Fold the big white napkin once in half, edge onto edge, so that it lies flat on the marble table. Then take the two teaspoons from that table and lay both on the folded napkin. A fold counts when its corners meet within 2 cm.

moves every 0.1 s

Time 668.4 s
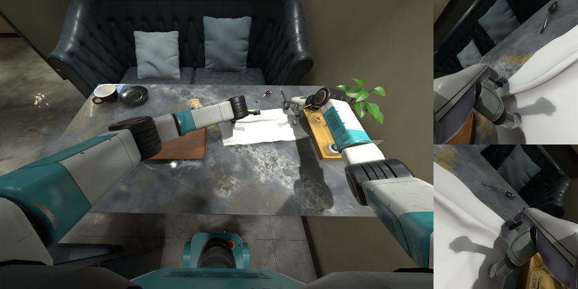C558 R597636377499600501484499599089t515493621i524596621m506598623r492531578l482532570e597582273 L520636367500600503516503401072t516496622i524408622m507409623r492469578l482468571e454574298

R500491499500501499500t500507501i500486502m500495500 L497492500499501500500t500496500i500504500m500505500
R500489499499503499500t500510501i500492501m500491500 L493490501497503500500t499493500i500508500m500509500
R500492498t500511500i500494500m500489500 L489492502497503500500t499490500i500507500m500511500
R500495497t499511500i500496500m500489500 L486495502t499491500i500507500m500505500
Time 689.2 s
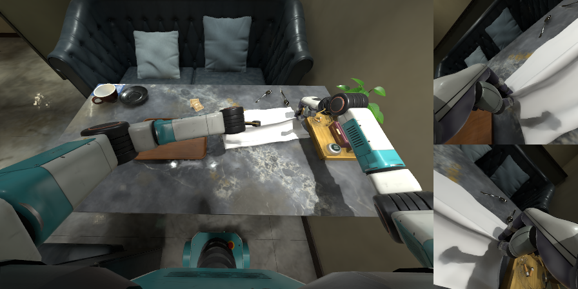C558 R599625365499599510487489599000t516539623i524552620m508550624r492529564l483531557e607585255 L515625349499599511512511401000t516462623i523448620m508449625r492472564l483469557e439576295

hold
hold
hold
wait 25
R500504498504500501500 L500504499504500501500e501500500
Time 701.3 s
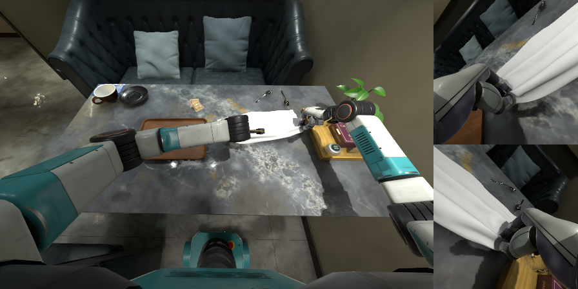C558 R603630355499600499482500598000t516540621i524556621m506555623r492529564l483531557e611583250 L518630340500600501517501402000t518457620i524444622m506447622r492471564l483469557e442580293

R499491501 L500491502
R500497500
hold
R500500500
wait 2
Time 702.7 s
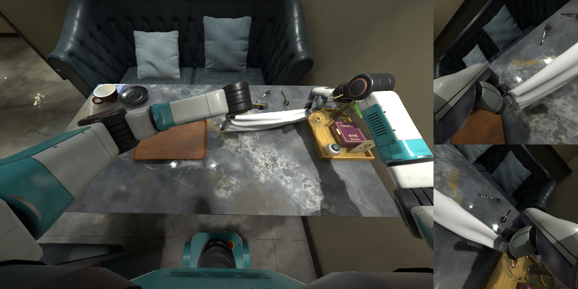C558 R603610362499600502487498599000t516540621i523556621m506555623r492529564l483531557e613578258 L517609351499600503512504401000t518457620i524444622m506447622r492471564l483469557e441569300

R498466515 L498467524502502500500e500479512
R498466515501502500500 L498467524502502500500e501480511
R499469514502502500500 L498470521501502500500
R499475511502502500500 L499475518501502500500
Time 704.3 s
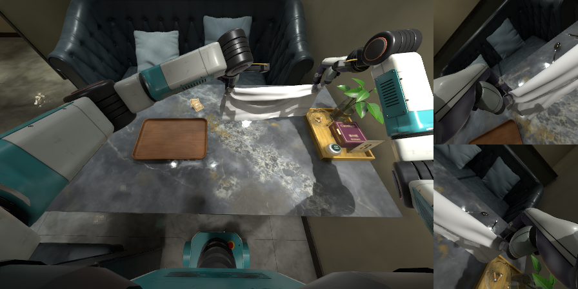C558 R602589372500600506493494600000t516540621i523556621m506555623r492529564l483531557e612571269 L516589366499600507507507400000t518457620i524444622m506447622r492471564l483469557e442557307

R500500500 L500499500
R501500500 L501500500
hold
hold
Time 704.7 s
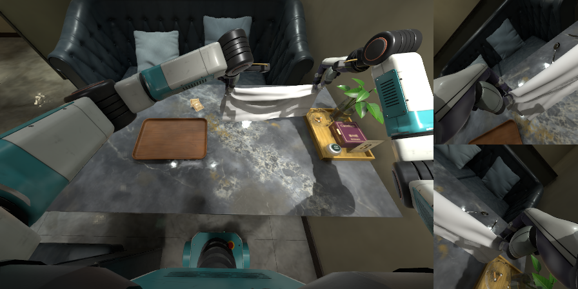C558 R602589372500600506494494600000t516540621i523556621m506555623r492529564l483531557e612571269 L516589366499600507506507400000t518457620i524444622m506447622r492471564l483469557e442557307

hold
hold
L499499499
hold
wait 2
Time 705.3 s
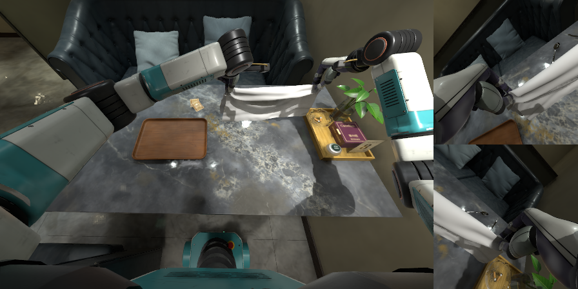C558 R602589372500600506493494600000t516540621i523556621m506555623r492529564l483531557e612571269 L516589366499600507506507400000t518457620i524444622m506447622r492471564l483469557e442557307

hold
R499503507 L499503507
R498508515499500500500 L499508515
R498517519 L499517519499500500500
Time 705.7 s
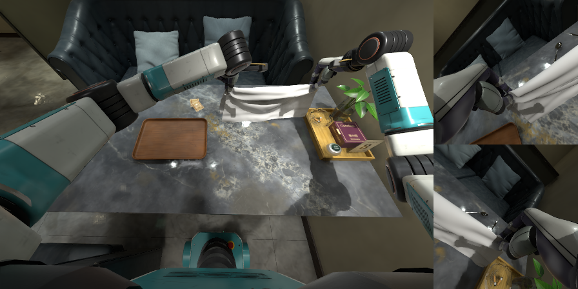C558 R602592376499600505493495600000t516540621i523556621m506555623r492529564l483531557e610571271 L516592370499600506507506400000t518457620i524444622m506447622r492471564l483469557e443557307

R499524516499500500500 L498524516
R500529500 L499528500499500500500e500510495
R501530484 L501530484e495514492
R502527473499500500500 L502528474499500499500e493517490
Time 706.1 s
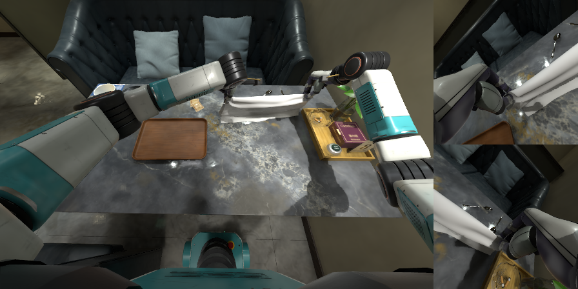C558 R602605374499600504493496600000t516540621i523556621m506555623r492529564l483531557e607575270 L516605368499600504506504400000t518457620i524444622m506447622r492471564l483469557e443562305

R502524469 L502524470e493517490
R502524469499500500500 L501524469499500500500e493516490
R501525470 L501525470
R501523470499500500500 L501524470499500500500
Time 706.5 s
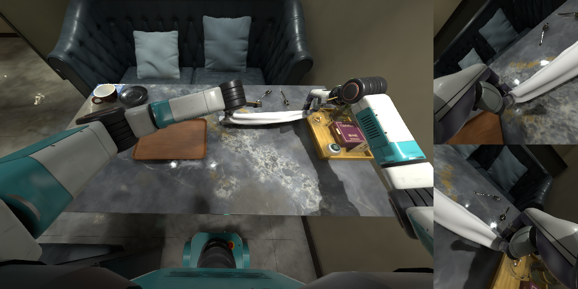C558 R602616361499600503493497600000t516540621i523556621m506555623r492529564l483531557e611580257 L516616355500600503507503400000t518457620i524444622m506447622r492471564l483469557e440569300

R501523470498500500500 L501524469
R502523469 L502523468498500500500
R502522468499500500500 L503521468
R503517468499500500500 L503517469e498511491
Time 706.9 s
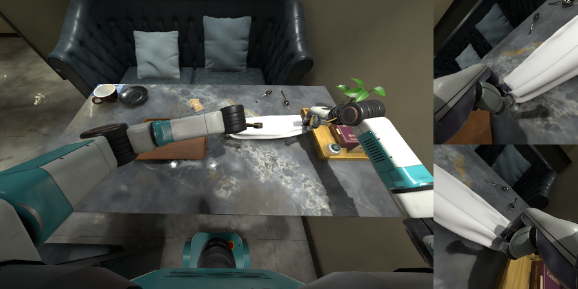C558 R603626347500600501493499600000t516540621i523556621m506555623r492529564l483531557e614582243 L517626341500600501507501400000t518457620i524444622m506447622r492471564l483469557e438577294

R503513471498500500500 L502514472499500500500e498508493
R501509479 L501509479498500500500
R500506486 L500506486
R500502493 L500503494
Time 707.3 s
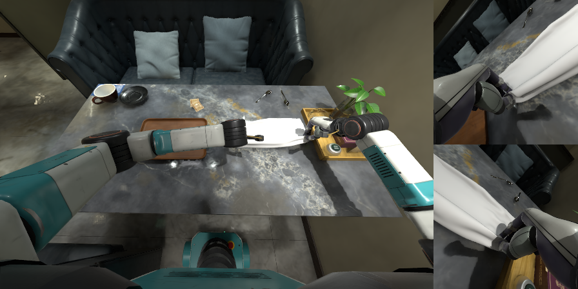C558 R604629339500600500493500600000t516540621i523556621m506555623r492529564l483531557e617581234 L518630333500600500507500400000t518457620i524444622m506447622r492471564l483469557e438580292

R500501498499500500500 L500501498
hold
R500499500
R500499499
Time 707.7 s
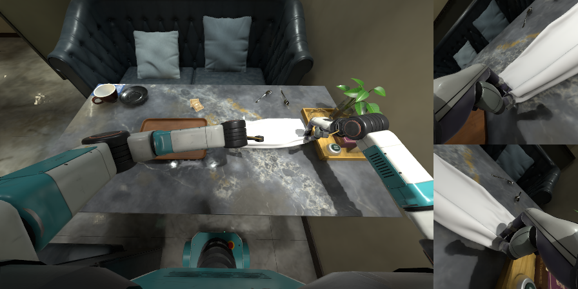C558 R604629339500600499493501600000t516540621i523556621m506555623r492529564l483531557e617581234 L518630333500600500507500400000t518457620i524444622m506447622r492471564l483469557e438580291

hold
hold
hold
R500493505 L500492504
R499485511 L500485510
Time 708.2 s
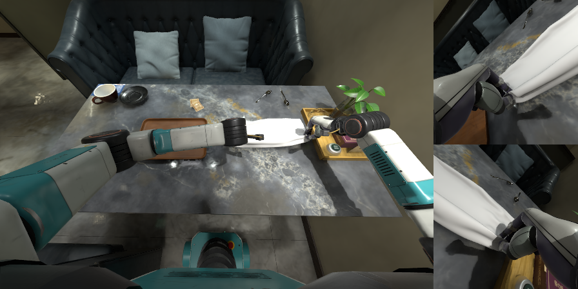C558 R604627340500600499493501600000t516540621i523556621m506555623r492529564l483531557e617581235 L518628334500600500507500400000t518457620i524444622m506447622r492471564l483469557e438579292

R499479516 L499478516
R499474519 L499473519
R499468523 L499468522
R498464526 L499464526e502479516
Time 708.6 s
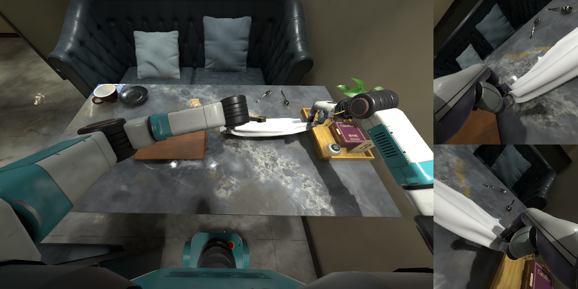C558 R603615350500600499493501600000t516540621i523556621m506555623r492529564l483531557e617579244 L517615343500600500507500400000t518457620i524444622m506447622r492471564l483469557e438574296

R498462527 L499462528e503476517
R498462527 L499462528
R498463529 L498463528
R498466531 L498465530
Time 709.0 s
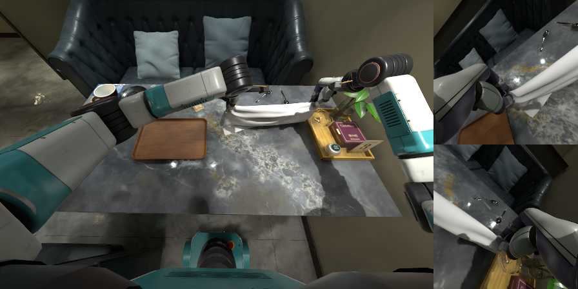C558 R602599362499600499493501600000t516540621i523556621m506555623r492529564l483531557e615574259 L517599356500600499507499400000t518457620i524444622m506447622r492471564l483469557e440564303

R498470535 L498469535
R497475538 L498474537
R497481537 L497481537e510481510
R498487534 L497488534e510483508
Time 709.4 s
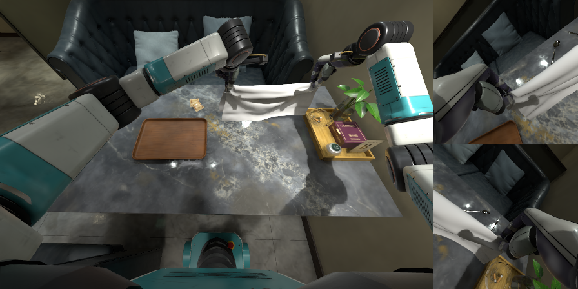C558 R601589378499600498493502600000t516540621i523556621m506555623r492529564l483531557e609568276 L516589372500600499507499400000t518457620i524444622m506447622r492471564l483469557e445556308

R498492528 L498492528
R498494522 L499494522
R499496515 L499495515
R500496509 L499496509
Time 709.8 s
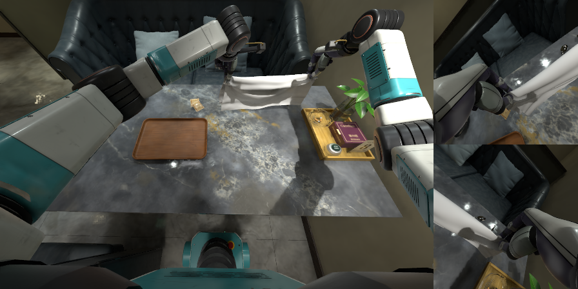C558 R601587387499600499493501600000t516540621i523556621m506555623r492529564l483531557e603563286 L515587381500600499507499400000t518457620i524444622m506447622r492471564l483469557e449551310

R500499504 L500500504
R501502500 L501502500
R501507495 L501507496
R501513491 L501513492
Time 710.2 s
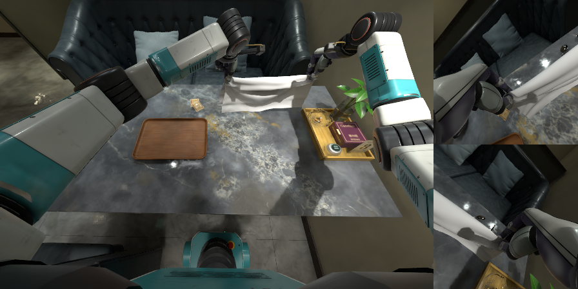C558 R601590387500600499494501600000t516540621i523556621m506555623r492529564l483531557e603563285 L516589381500600499506499400000t518457620i524444622m506447622r492471564l483469557e449552309

R501520486 L501520486
R501524481 L501524481
R500525476 L500525475
R501523474 L500523473e488516492
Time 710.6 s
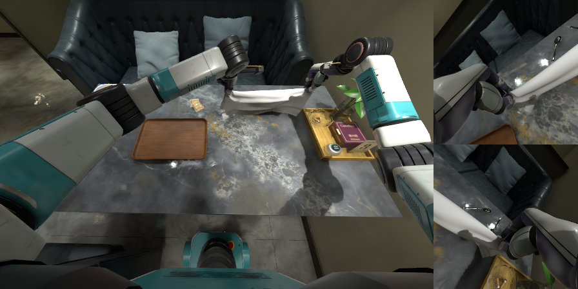C558 R601600378500600499494501600000t516540621i523556621m506555623r492529564l483531557e606570277 L516600372500600500507500400000t518457620i524444622m506447622r492471564l483469557e446559306

R501519473 L501520474e490513493
R502514475 L501515476e492511493
R501508481 L501509480
R500504487 L501504487
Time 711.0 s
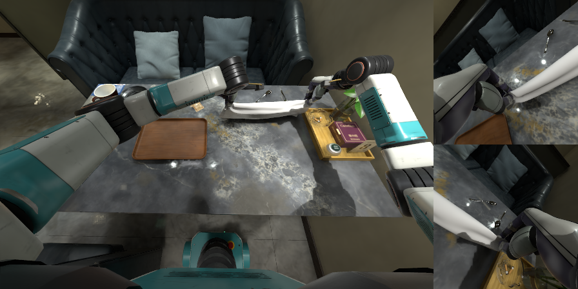C558 R602605369500600499493501600000t516540621i523556621m506555623r492529564l483531557e611575266 L516606363500600500507500400000t518457620i524444622m506447622r492471564l483469557e442564304

R500502496 L500502497
R500501505 L499500505
R499500513 L499499512
R498499517 L499499517
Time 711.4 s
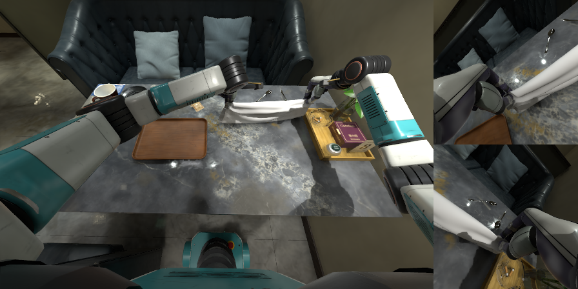C558 R602606372500600499493501600000t516540621i523556621m506555623r492529564l483531557e610575267 L516606366500600500507500400000t518457620i524444622m506447622r492471564l483469557e443564304

R499499519 L499499519
R499500518 L499499518
R499500514 L499499514
R499499509 L499499509
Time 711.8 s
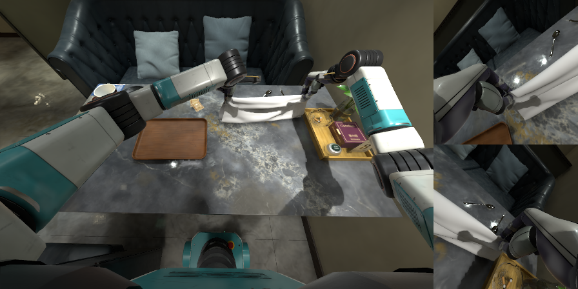C558 R601606379499600499493501600000t516540621i523556621m506555623r492529564l483531557e606573274 L516606373500600499507499400000t518457620i524444622m506447622r492471564l483469557e446562305

R499499504 L499499504
R500499501 L500500501
hold
hold
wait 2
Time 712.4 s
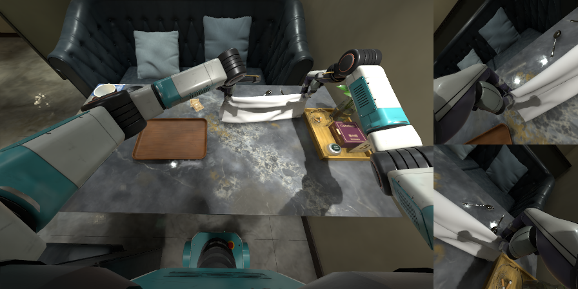C558 R601606379500600499493501600000t516540621i523556621m506555623r492529564l483531557e605572276 L516606373500600500507500400000t518457620i524444622m506447622r492471564l483469557e446562305

hold
R501499499
hold
hold
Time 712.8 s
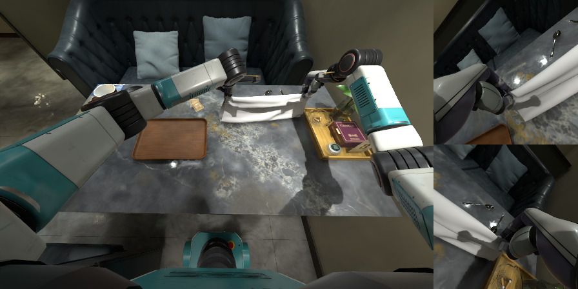C558 R602606379500600499494501600000t516540621i523556621m506555623r492529564l483531557e605572276 L516606373500600500507500400000t518457620i524444622m506447622r492471564l483469557e446562305

R499500500 L500499500
R499500501 L499499500
R499499500 L499499500
hold
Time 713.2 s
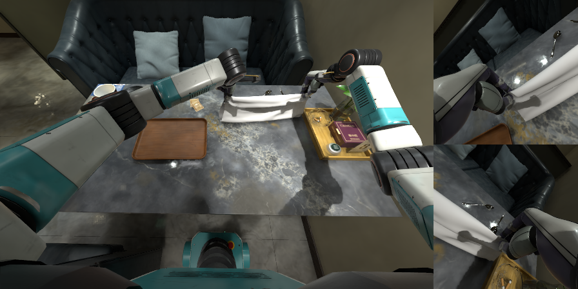C558 R601606380500600499493501600000t516540621i523556621m506555623r492529564l483531557e605572276 L516606374500600500507500400000t518457620i524444622m506447622r492471564l483469557e446562305

hold
hold
hold
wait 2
R501497503 L501497502
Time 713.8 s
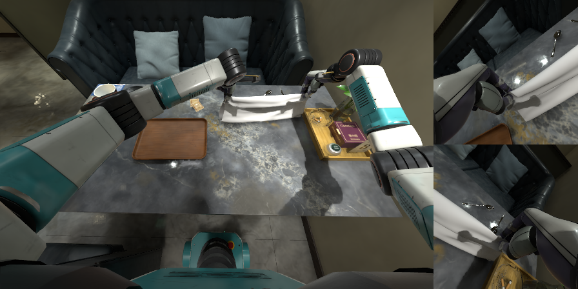C558 R601606380500600499493501600000t516540621i523556621m506555623r492529564l483531557e605572276 L516606374500600500507500400000t518457620i524444622m506447622r492471564l483469557e446562305

R500496506 L501496504
R499497506 L500497504
hold
R500501499 L500501499
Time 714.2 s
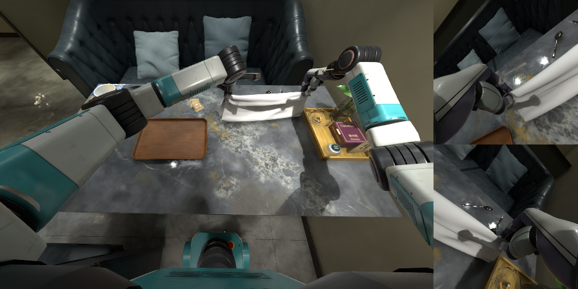C558 R601605382500600499493501600000t516540621i523556621m506555623r492529564l483531557e604571278 L516605375500600500507500400000t518457620i524444622m506447622r492471564l483469557e447561305

R500504496 L500504496
R500508492 L500509491
R501512488 L500512487
R501517482 L501517483e494509495
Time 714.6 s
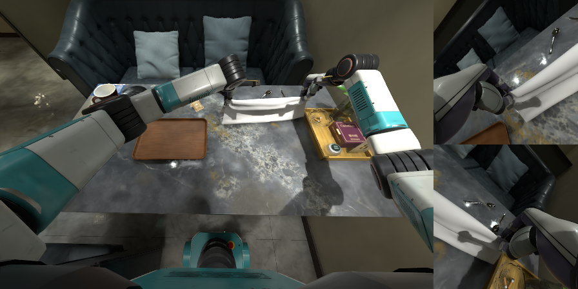C558 R602610378500600499493501600000t516540621i523556621m506555623r492529564l483531557e605573274 L516609371500600500507500400000t518457620i524444622m506447622r492471564l483469557e446564304

R501520478 L502521479e493511493
R502524475 L501524475e493515490
R502525473 L501525473e494516489
R502526473 L501526474
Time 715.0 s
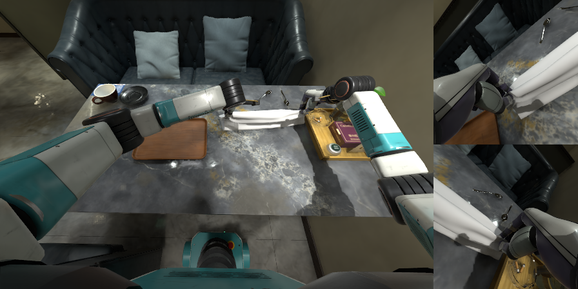C558 R602620367500600499493501600000t516540621i523556621m506555623r492529564l483531557e609579263 L517621360500600500507500400000t518457620i524444622m506447622r492471564l483469557e443570300

R501524476 L501524476
R501520481 L501520481
R501515486 L501515486
R501508493 L501508492
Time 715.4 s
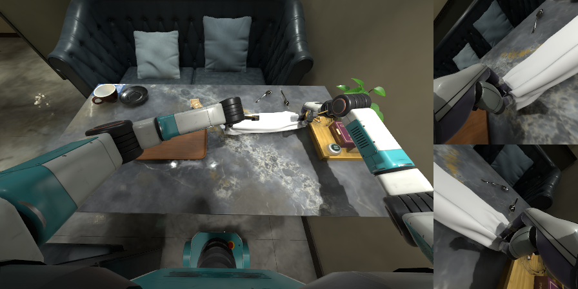C558 R603629359500600499493501600000t516540621i523556621m506555623r492529564l483531557e610582254 L517629353500600500507500400000t518457620i524444622m506447622r492471564l483469557e442576296

R500502498
hold
hold
hold
R500493505 L500493506
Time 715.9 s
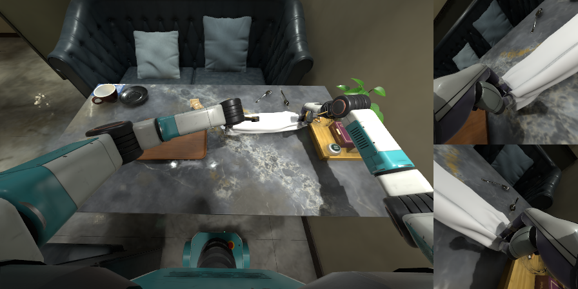C558 R603629359500600499493501600000t516540621i523556621m506555623r492529564l483531557e610582254 L517629352500600500507500400000t518457620i524444622m506447622r492471564l483469557e442576295

R499486511 L500486513
R498479518 L500479517
R498474524 L499474519
R499470528 L499471524e504481513
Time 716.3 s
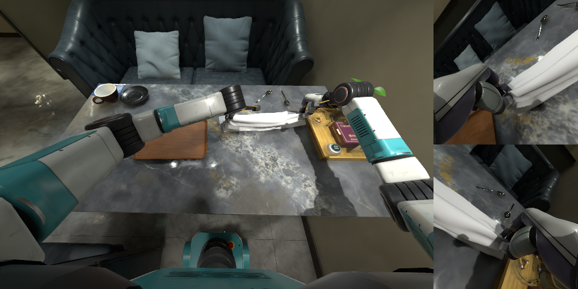C558 R602621367500600499494501600000t516540621i523556621m506555623r492529564l483531557e609579262 L517621360500600500507500400000t518457620i524444622m506447622r492471564l483469557e443572299

R499469529 L499469528e506478514
R499470528 L499470529e508480513
R499474527 L499474526e508483511
R498481523 L498480523
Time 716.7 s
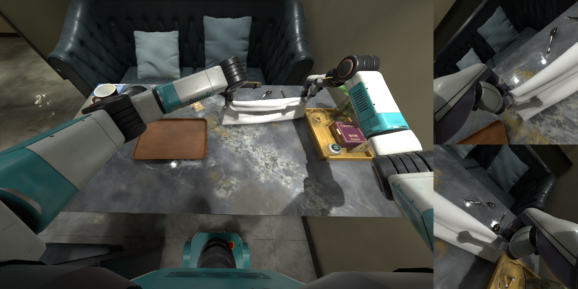C558 R602608379499600499494501600000t516540621i523556621m506555623r492529564l483531557e605573275 L517608372500600499507499400000t518457620i524444622m506447622r492471564l483469557e446563305

R498486519 L498486519
R498491514 L498492513
R499495510 L498495510
R499498506 L499498506
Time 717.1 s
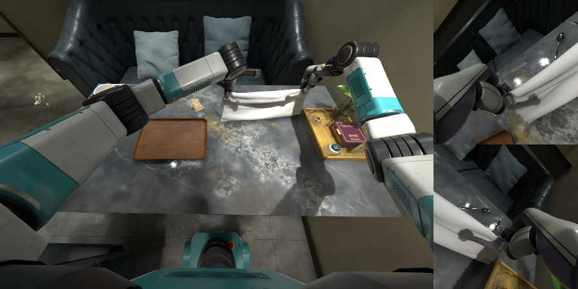C558 R601604386500600499493501600000t516540621i523556621m506555623r492529564l483531557e601569282 L516604378500600499507499400000t518457620i524444622m506447622r492471564l483469557e449559306

hold
R500501498 L500500499
R500502495 L500502496
R501504491 L500505491
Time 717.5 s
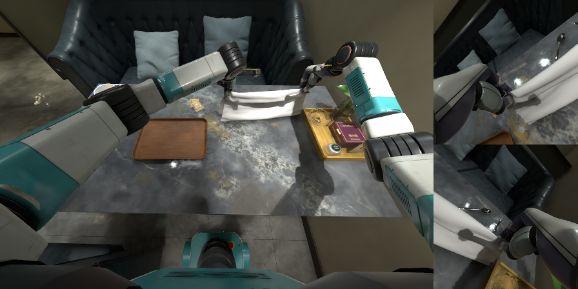C558 R601605386500600499493501600000t516540621i523556621m506555623r492529564l483531557e601569282 L516604378500600500507500400000t518457620i524444622m506447622r492471564l483469557e449560306

R501506487 L501507487
R501510483 L501509483
R501512480 L501512480
R501516477 L501517477
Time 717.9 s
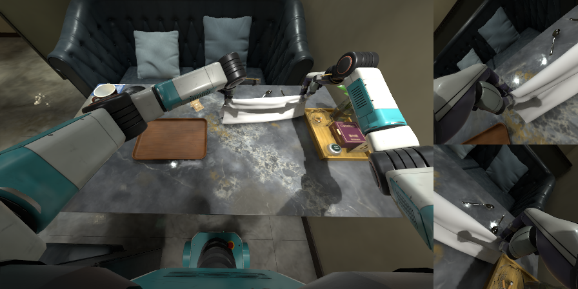C558 R602609379500600499494501600000t516540621i523556621m506555623r492529564l483531557e605573274 L516609371500600500507500400000t518457620i524444622m506447622r492471564l483469557e446564304

R501519474 L502519474e492512492
R502522473 L502522472e492513491
R502524473 L501524473
R501525475 L501525475
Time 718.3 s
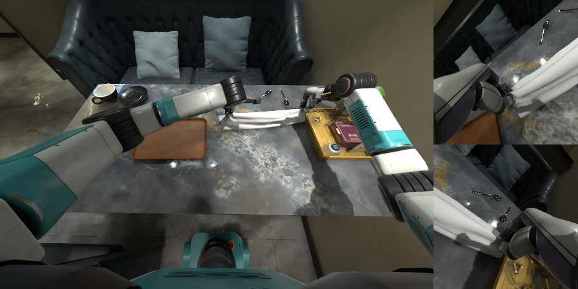C558 R602619367500600499493501600000t516540621i523556621m506555623r492529564l483531557e609579262 L517619360500600500507500400000t518457620i524444622m506447622r492471564l483469557e443570300

R501523477 L501524476
R501520480 L501520480
R501515485 L501515485
R501508492 L501508492
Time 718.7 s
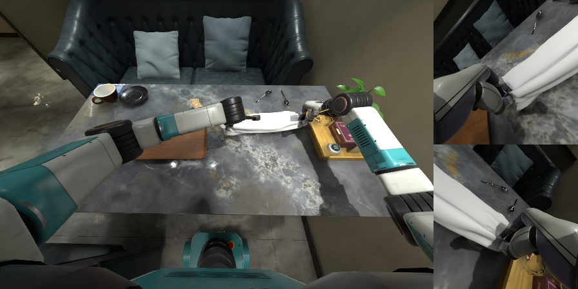C558 R603628359500600499493501600000t516540621i523556621m506555623r492529564l483531557e611582254 L517628351500600500507500400000t518457620i524444622m506447622r492471564l483469557e442576296

R500502497
hold
hold
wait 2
R500499499498500500500 L500499497498500500500
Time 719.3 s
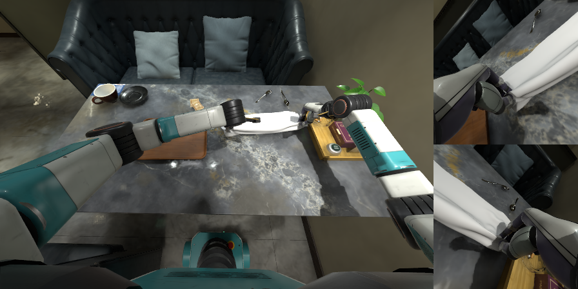C558 R603628358500600499493501600000t516540621i523556621m506555623r492529564l483531557e611582253 L518628351500600500507500400000t518457620i524444622m506447622r492471564l483469557e442576295

R500500498496500500500 L500500494496500500500
R501501497495500499500 L500502493495500500500
R500503497494500499500 L500504494494500499500
R500506498494500500500 L500506495494500499500
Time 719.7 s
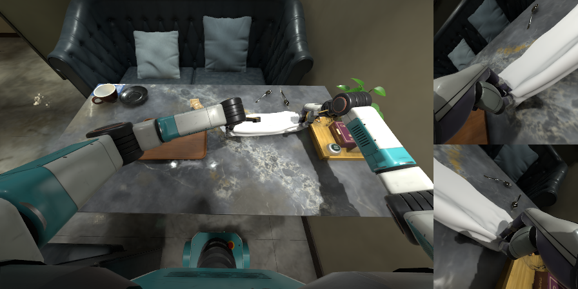C558 R603629357501600492494508599000t516540621i523556621m506555623r492529564l483531557e611581255 L518629348500600492507492401000t518457620i524444622m506447622r492471564l483469557e442577295

R500509497495500500500 L500508497495500500500
R500509497 L500509498e502499500
R500507498 L500508497
R500505498 L500505498
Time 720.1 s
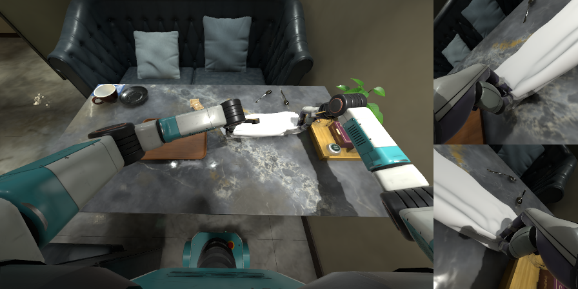C558 R603633356500599487493513599000t516540621i523555621m506555623r492529564l483531557e610582257 L518633347500599488507488401000t518457620i524444622m506447622r492471564l483469557e443577295

R500504499 L500504499
hold
hold
R500499499
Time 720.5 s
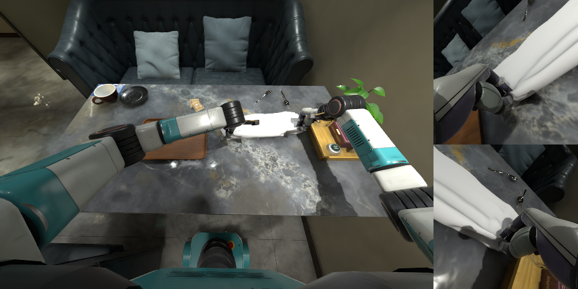C558 R603634356501599487493513599000t516540621i523555621m506555623r492529564l483531557e609582256 L518634347500599488507488401000t518457620i524444622m506447622r492471564l483469557e443578295

hold
hold
hold
hold
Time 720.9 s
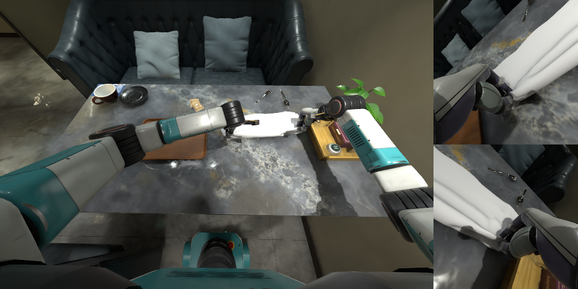C558 R603634356501599487494513599000t516540621i523555621m506555623r492529564l483531557e610582256 L518634346500599488507488401000t518457620i524444622m506447622r492471564l483469557e443578294

hold
hold
Rt500508497i499497499m500497498r500500501l500500502 Lt498496498i499504499m500502498r499500501l501500502
R500500500t500496500i500506501m501507500r500499505l500501505 L500500500t498508501i500495501m500492500r499501505l501501505
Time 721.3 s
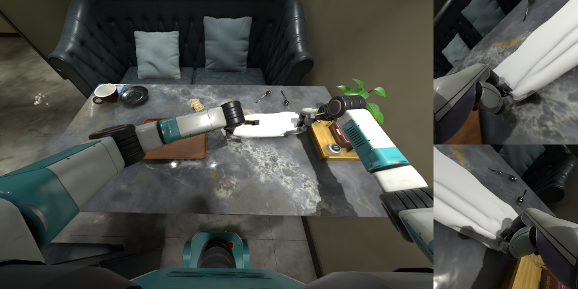C558 R603634356501599487494513599000t516540621i523556621m506555623r492529565l483531557e610582256 L518634347500599488507488401000t518457620i524444622m506447622r492471565l483469558e443578295

Rt499486500i500514501m501515500r499502510l500500510 Lt497517502i500487502m500483501r499499510l500499511
Rt499483500i500515501m500515500r499502508l500500508 Lt498519502i500485501m500483501r500499507l499498512
Rt499488501i500510500r499501505 Lt499513501i500490500r500499504
R500499500r500501503l500501502 Lr500499503
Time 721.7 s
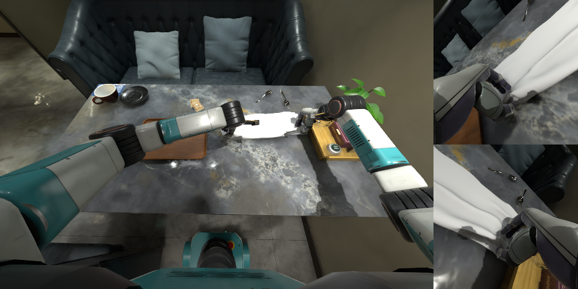C558 R603634356501599487494513599031t515525622i523571623m506571622r491530575l482531566e610582256 L518634346500599488506488401031t515475622i524429623m506429623r492470575l481468569e443578294

Rr500501503l500501502 Li500499500m500499500r500499503
Rl500501502
R500497499501500500500r500501502l500501504 L500497499501500500500
R500493498503500500500 L500493497503500500500
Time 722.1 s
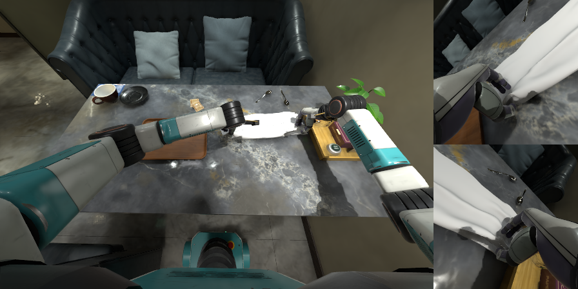C558 R603633355501599488494512599032t514524622i523571623m506571622r491531578l482532569e610582256 L518634346500599489507489401033t515477622i524429623m506429623r492469577l481468570e443578294

R500486496505500500500 L500486495505500500500t500499500
R500481494507500501500 L500481494507500500500
R500483494506500501500 L501482495506500501500
R500488496505500500500 L501488497505500501500
